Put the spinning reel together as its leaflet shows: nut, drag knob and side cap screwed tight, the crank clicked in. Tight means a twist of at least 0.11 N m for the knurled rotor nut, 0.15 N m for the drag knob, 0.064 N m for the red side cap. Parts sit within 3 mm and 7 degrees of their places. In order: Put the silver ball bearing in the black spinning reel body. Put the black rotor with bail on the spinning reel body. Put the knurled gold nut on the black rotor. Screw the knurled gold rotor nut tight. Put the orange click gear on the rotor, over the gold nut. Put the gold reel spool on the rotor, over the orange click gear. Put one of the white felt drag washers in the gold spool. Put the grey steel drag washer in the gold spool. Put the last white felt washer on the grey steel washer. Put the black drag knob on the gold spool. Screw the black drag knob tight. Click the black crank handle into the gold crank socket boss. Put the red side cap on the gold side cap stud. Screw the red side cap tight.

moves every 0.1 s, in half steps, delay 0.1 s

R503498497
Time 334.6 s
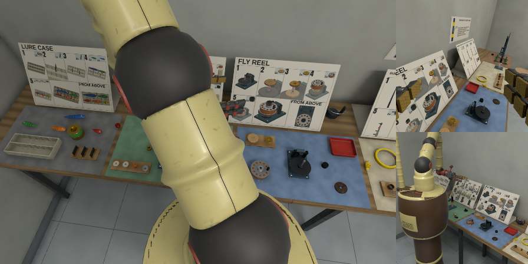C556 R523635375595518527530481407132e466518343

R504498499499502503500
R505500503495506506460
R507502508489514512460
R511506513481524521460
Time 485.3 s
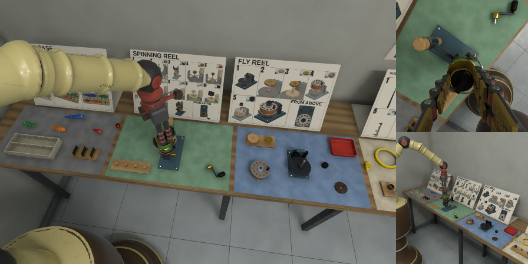C556 R462678366500600500551500414039e412549295

R499502496
R497502499
R497502499500502500500
R497502499
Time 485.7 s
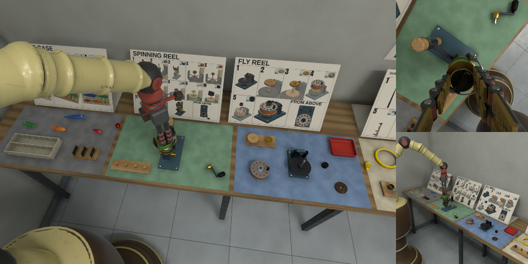C556 R463679366500600500551500414039e412549295

R497502497
R497502497
R497502497
R497504497
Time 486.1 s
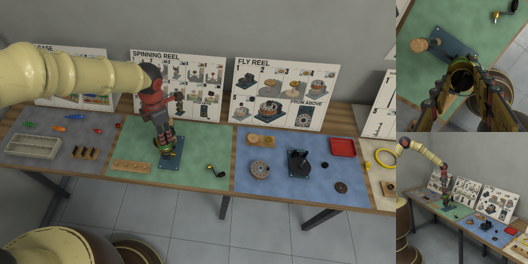C556 R463680366500600500551500414039e412550295

R497506497
R497508497
R497510497
hold
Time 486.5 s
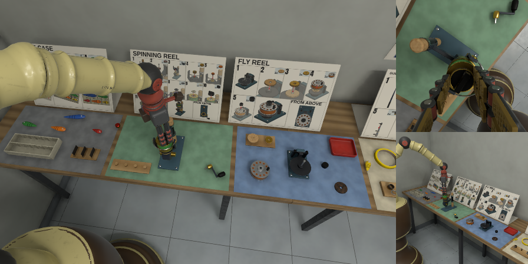C556 R463680366500600500551500414039e412550296

hold
R497508497501510502500
R497508497501528502500
R497506497500562500500
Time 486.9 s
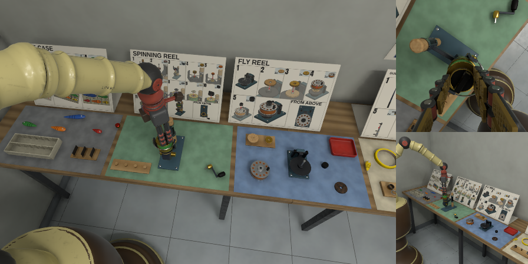C556 R463680366500600500549500413039e413550296

R497504497502594499500
R497504499503610501500
R497504499503612501500
R497504499503612501500
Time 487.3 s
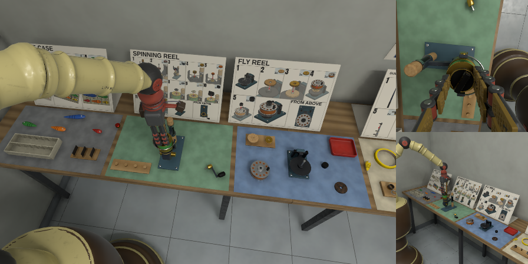C556 R463680366500600500492500400039e413550296

R497504499502612499500
R498504501502614499500
R498504501503614501500
R498504501503612501500
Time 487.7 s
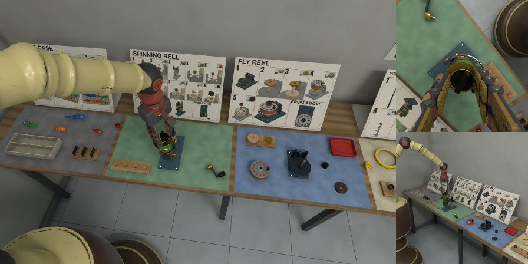C556 R463680366500600499422500437039e413550296

R498504501502612499500
R498504501502612499500
R500504500502614499500
R500504500502614499500
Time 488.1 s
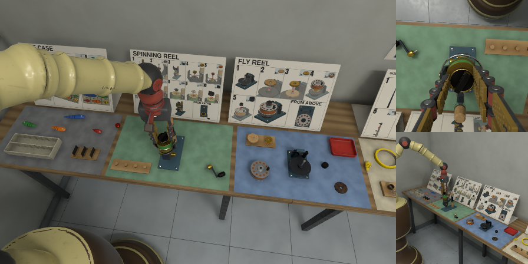C556 R462680366500600499401500513039e413550296

R500504500502612499500
R500504500502612499500
R502504499502612499500
R502504499502614499500
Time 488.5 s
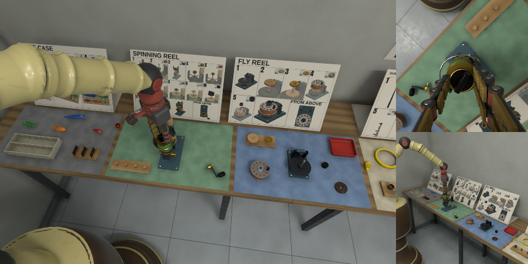C556 R462680366499600499441500581039e413550296

R502504499502614499500
R502504499502612499500
R502504499502612499500
R501504497502614499500
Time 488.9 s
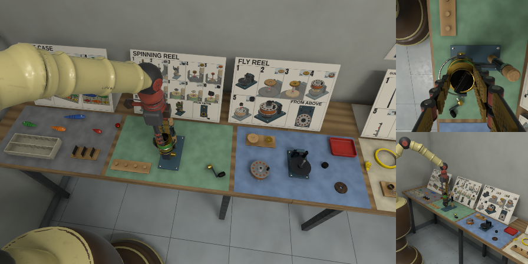C556 R462680366499600499518501598039e413550296

R501504497502614499500
R501504497502612499500
R501504497502612499515
R501504497502614499508
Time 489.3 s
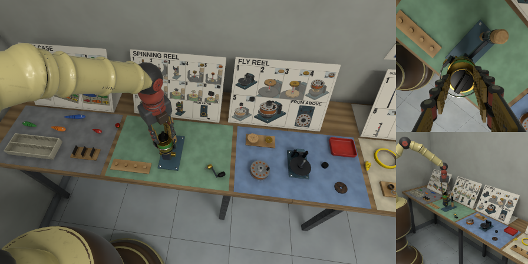C556 R462680366499600500584501555039e413551296

R501504496501608497500
R501504496499580498500
R497498499500544500500
R497496497502508499500
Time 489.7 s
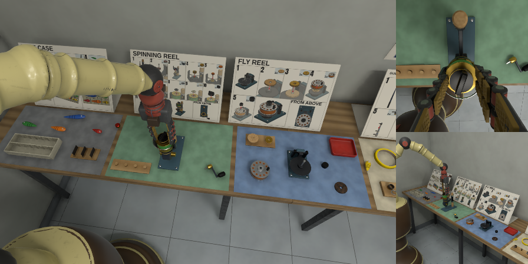C556 R463681366500600500599500485049e413551296

R497496497502478499500
R499496496500440500500
R499496498500406500500
R499498498499390498500
